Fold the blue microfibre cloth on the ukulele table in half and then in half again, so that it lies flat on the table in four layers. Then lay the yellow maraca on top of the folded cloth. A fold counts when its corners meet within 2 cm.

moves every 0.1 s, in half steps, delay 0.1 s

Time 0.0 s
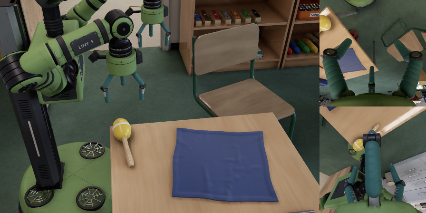C537 R473652465500600500513500401102e411615439 L493654555500600500487500599102e456610613

hold
Le508510503
Le522526507
Le533542509
Le541554508
Le542558503
Le542562499
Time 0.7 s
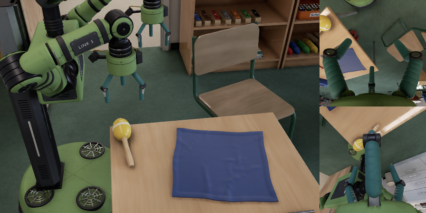C537 R473652465500600500513500401102e411615439 L493653555500600500487500599102e460615614

R500500500500500500460 L500500500500500500460e540562493
R510510492500508500460 L507510484496488500460
R526526477502518499460 L517524461487468501460
R546546459502532499460 L529542435479446502460
R560560445504542499466 L539556412471428503483
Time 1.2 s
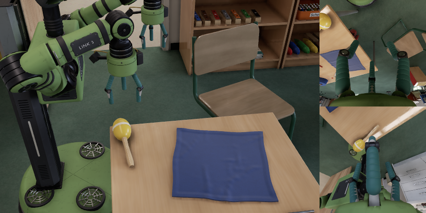C537 R474653464500600500510500400067e412616439 L494654554500600498482502598062e467625613

R569570435504548499500 L545564399467416502500
R573572433506552498500 L549568393464410501500
R574574431504552499500 L548568391463408499500
R574576431504554499500 L550568391463408499500
R576578430503554497500 L549568389461408500500
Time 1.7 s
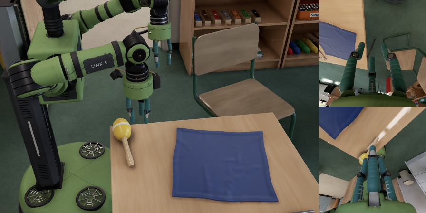C537 R486665453501600503480503402034e418619437 L502666536505598479436519574046e470632608

R576578430503554497500 L550570391461408500500
R576578430503554497500 L550570391461408500500
R576578430503554497500 L551570393461408500500
R571578434503554497500 L549570398461408500500
R567576440503554497500 L544568408461408500500
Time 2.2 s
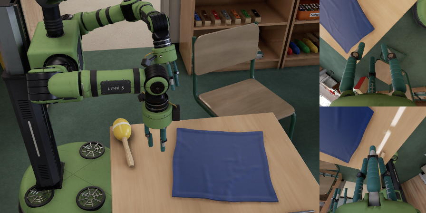C537 R500680440503600505448506415033e429624435 L511679515522591465407530519046e473638599

R557582448503546497500 L538578421466420500500
R549594455503536497500e549532500 L532590432474438499500
R538604466501524497500 L525600448482460498500
R527606477 L516604464
R515586488 L510584481
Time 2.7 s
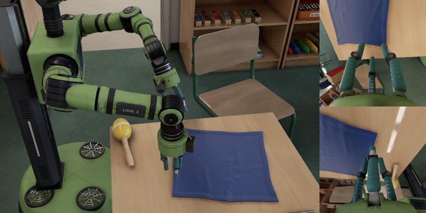C537 R511696430505600506426508433033e439630436 L518694500540584463410528467046e472645587

R507554495 L504554494
hold
hold
hold
L500502500
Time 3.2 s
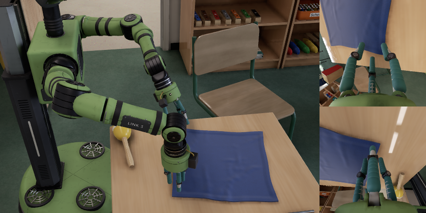C537 R513707428506600505424508435034e442634435 L519705498542583463412528463046e473650585

hold
R504510499 L504512499
R509528495502500499500 L511530496497500497500
R510542492 L513544495496500495500
R508548493 L513548495
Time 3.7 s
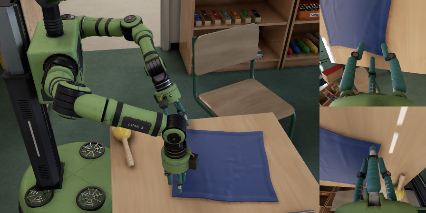C537 R513709428506600506424509435033e442634435 L520707498542582462412528463046e473651584

R507538495 L507536497
R501522497499500498500 L504522499
hold
hold
hold
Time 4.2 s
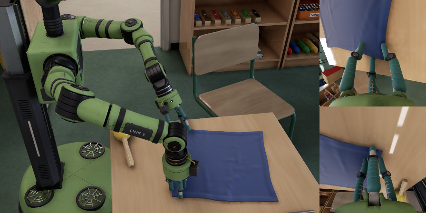C537 R514714427507600506424509435033e444637435 L521712497544581461412529462046e473655584

R502508499501500502466 L501508502501500502460
R502510499 L503512501501500502490
R502512499 L502514499501500502490
R501512502 L503514497500498500490
R501510502 L500510496500498500495
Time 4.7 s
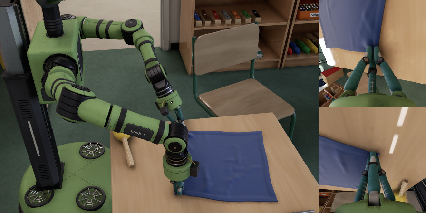C537 R514715427507600506424509435005e445637435 L521714497543581461412529462005e473656584

R500510504
L501510497500500500495
L499514498503500501490
R501506502 L501508497503500501490
R500492500 L502486499503500501492
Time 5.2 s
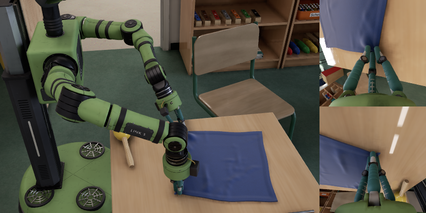C537 R514715428507600506424509435005e445637435 L521714497544581461412529462015e473656584

R500470500 L502462499501500502492
R500438500 L502430499500500500492
R500412500 L500408500
R498422501 L498422501500500500495
R498452501 L498450501
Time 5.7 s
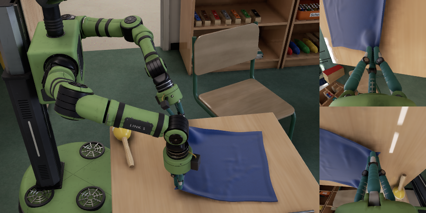C537 R514706428507600506424509435005e443635435 L521704496544581461412529462005e472652584

hold
L502494499
hold
hold
hold
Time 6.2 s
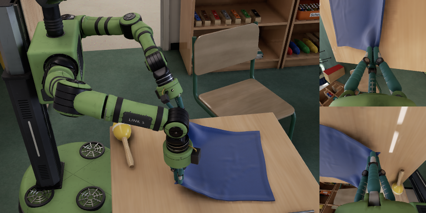C537 R514702428507600506424509435005e443633435 L522700496544581461412529462005e472649584

hold
R494476502498494501500 L481478501498496501500
R487448505498488501500e487476505 L458454503496490501500
R479416508498480501500e477466507 L431422505493484503500e490432523
R472394511500476500500e471460509 L413404508491478505500
R469384510500474500500 L404392507490476506500
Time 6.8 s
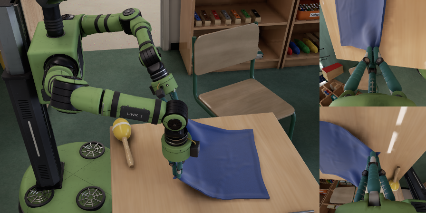C537 R513695429506600506428508431005e441630436 L515693497545581462414527457005e472645586

R468378510501474502500 L400388508490474506500
R465376509501474502500 L401384506490474506500
R462372508501474502500 L406380506490476506500
R457366506497480499500 L415374503493482505500
R454364503 L425368499
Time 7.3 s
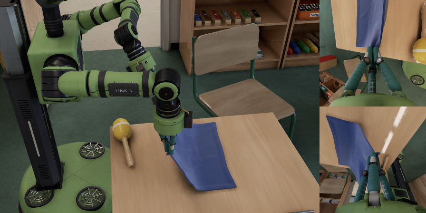C537 R506671430505600507441509420005e435623438 L498671498548580463421521442005e467629589

R451360500497496497500 L432364496
R450360498497500497500 L438360496
R452358497496500495500 L445360496
R461366500 L459368499
R503418507497500497500 L502418506501500502500
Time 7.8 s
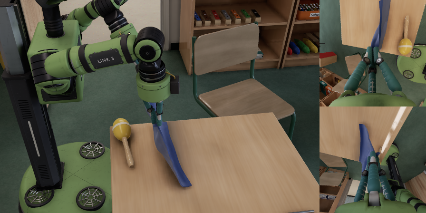C537 R497645430508600505444508418005e430615442 L485645498549580464423520439005e459616587

R551482515e550480536 L552480512
R591544521e568502527 L593542518503498501500
R613582521499500498500e571514518 L613580521
R613600521497500493500e563524508 L613598521504498499500
R607606521498500488500 L607604521505500496500
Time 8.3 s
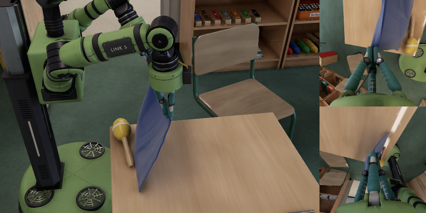C537 R508644433508600504444507418005e439611448 L496645500548581466423520439005e459616586

R604610520494500485500 L605606522506500493500
R604612520494500485500 L607608521506500493500
R606614519494502485500 L607610521506500493500
R602614519495502487500 L602612521506500493500
R587618516 L586616516508500493500
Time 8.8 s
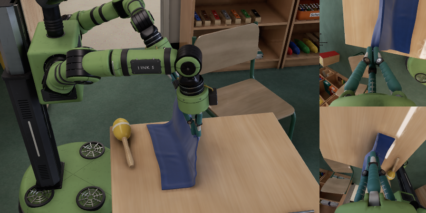C537 R528665437515599500444509418005e450617449 L517665504551580468424524440005e466628588

R566620511500500496500 L564618512509500495500
R525610503505498509500 L523608504509498496500
R487590494511498517500 L486590497
R472558494509498518500 L469558493504498500500
L473530496
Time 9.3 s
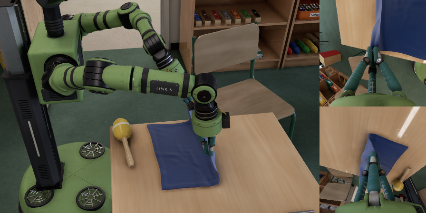C537 R536685438513599502444509418005e460626451 L525685505553580472425529441004e470639587

R489512498 L487512499
hold
hold
hold
hold
R480514499503500501500 L481512501502498499500
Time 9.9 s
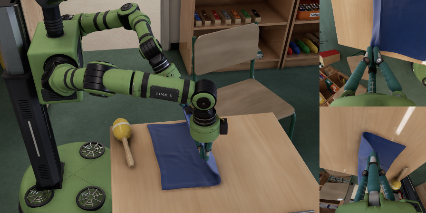C537 R534688437509600504444508417005e460628450 L522688505553581473425529441004e471640587

R459528499503500503500e464494473 L460528502
R430548497505502507500 L435546504502500499500
R412560495507502508500 L418560504
R405570493 L408570499
R407574491 L408574495
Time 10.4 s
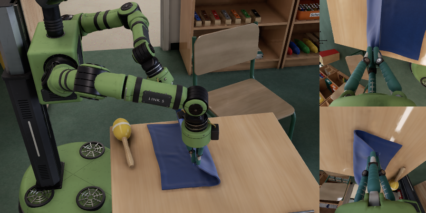C537 R526693437507600506443509418005e453627445 L514693505553581474425530441004e471640588

R412574489 L413574491
R418572488e431528454 L420572488
R430566490 L430566490
R441558493 L441558491
R462540495 L459540494
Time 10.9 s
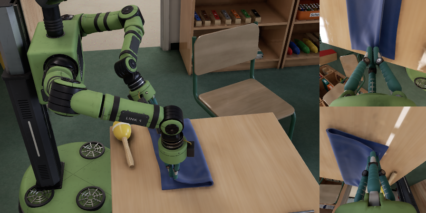C537 R509707435506600508443509418005e439632434 L498707504553581474425530441004e471643586

R478524498
R491510499
hold
hold
hold
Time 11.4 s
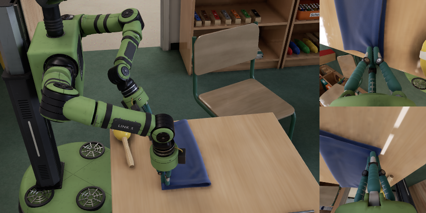C537 R504712435505600508443509418005e435634432 L493712503553581474425530441004e471645584

R500500500500500500525 L500500500500500500525
hold
hold
hold
hold
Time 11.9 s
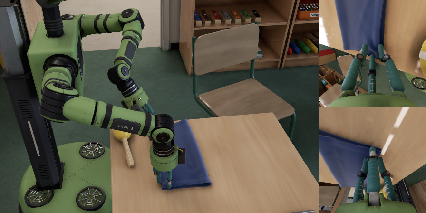C537 R504712435505600508443509418030e435634432 L493712503553581474425530441030e471645584

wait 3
R500482500 L500484500
R500452500 L500454500
R497420514498498501500 L507420502500496504500
R492398541497494499500 L517398504495490510500e492452518
R487404578496486500500 L533404507488478524500
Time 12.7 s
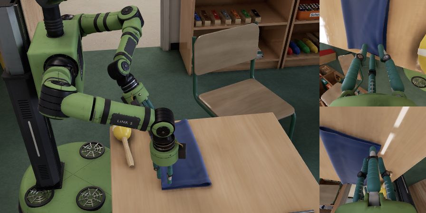C537 R504705435505600507443509418030e434632433 L494705503552581474425529440030e471642585

R481432617491476499500 L547430510479464540500
R477462646489468498500e498438535 L559460514471452554500
R471484665487462499500e510438543 L568482515468444562500
R469492677488460496500e525436553 L573490517467442564500
R467496682488460496500e537434563 L573492517466442567500
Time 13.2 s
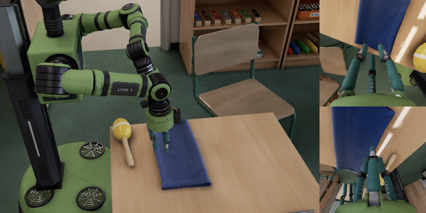C537 R501694458506600501458504409030e432621438 L503694505534590473440499420030e472641589

R466500684488460496500e553446565 L574492514466442567500
R466502684489460498500e566462567 L574494514466440567500
R470512672489462498500e581484559 L569506512468444562500
R473530647491468499500e587504552 L560524511473450553500
R479554613495476498500e589526537 L544550509479462540500
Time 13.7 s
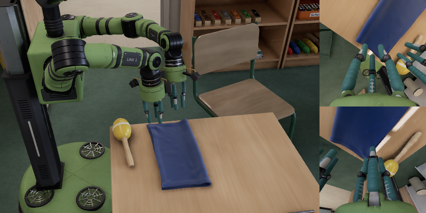C537 R495694492508599493482495402030e442611450 L517693508506592461482463409030e473650587

R486578574e583548515 L530576506
R492578541502492499500e566554500 L518576502
R497556520e540544493 L509556501
R499530509
hold
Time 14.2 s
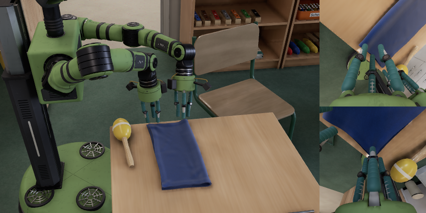C537 R493706504509599492491493401030e456617455 L522705509499589455499455411030e473658583

hold
hold
hold
R502520495500500500522 L502520493502500499516
R505540490 L501540485
R506552487 L502552482
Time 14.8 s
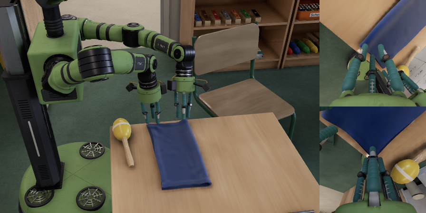C537 R493707505510599493491494401031e457618454 L522705509500589455499455411030e473659583

R505550490 L501550485
R502534493499500498500 L502534493
hold
R500508500
L502510499502500499500
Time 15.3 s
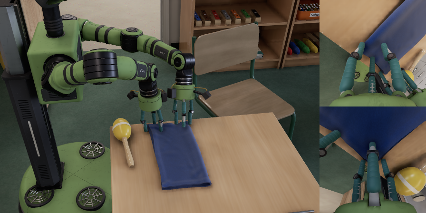C537 R494714503510599493491494401052e460621455 L522712506499590456499456410045e471663580

hold
hold
R504504499501500502490 L503512497502500499460
R506506498501500504490 L501516497502500499460
R507506497501502504490 L499518496502500499460
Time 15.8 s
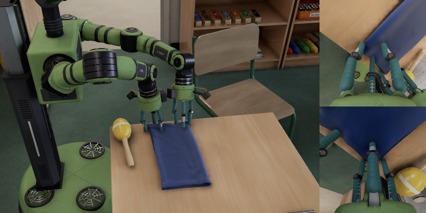C537 R494714503511599493491494401051e460621455 L522713506499590456499456410043e471663579

R507508497501500502490 L499516498499498498490
R507508497501500502490 L499512498499498498495
R506508498499500503490 L497514499500500500492
R504508499499500503490 L497514499501500502491
R504504499499502503490 L499510498502500499495
